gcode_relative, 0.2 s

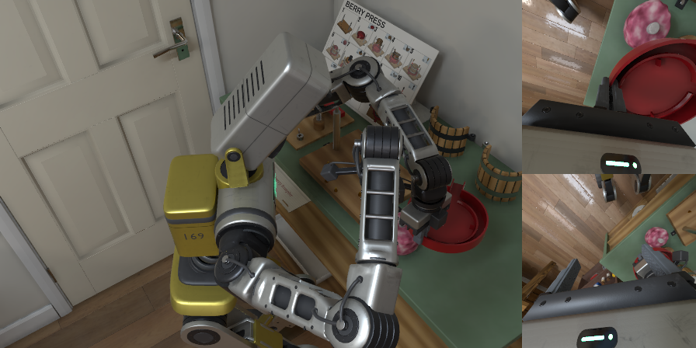R 301 -160 371, 0 0 -100, 0 100 0, 110. L 431 -53 180, 0 0 -100, 77 64 0, 3. Base. Camera 166 -804 1198, -7 69 -72, 100 1 -9

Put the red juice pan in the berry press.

T2 G91 G1 X-0.6 Y20.9 Z30.2 A0.1 B0.2 C7.9 S0.0
